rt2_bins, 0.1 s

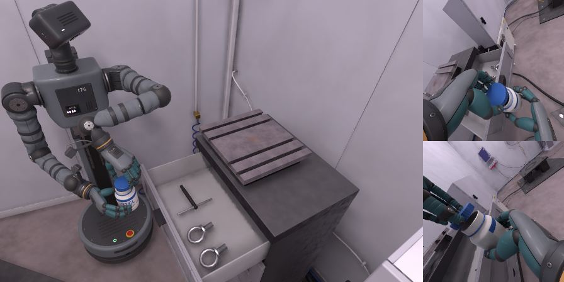R 454 50 207, 26 95 -14, 96 -27 -6, 63, tips 10 9 124, 21 85 125, 3 87 125, -12 88 122, -28 79 109. L 453 51 304, 0 0 -100, -82 -58 0, 52, tips 15 -15 124, 21 -83 125, 4 -81 125, -12 -75 122, -28 -84 110. Camera 1119 -20 1017, -64 41 -65, 50 86 4

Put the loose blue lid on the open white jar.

0 128 128 128 128 128 128 128 128 128 128 128 128 128 128 128 128 128 128 128 128 128 128 128 128 128 128 128 128 157 128 128 128 128 128 128 128 128 128 128 128 128 128 128 128
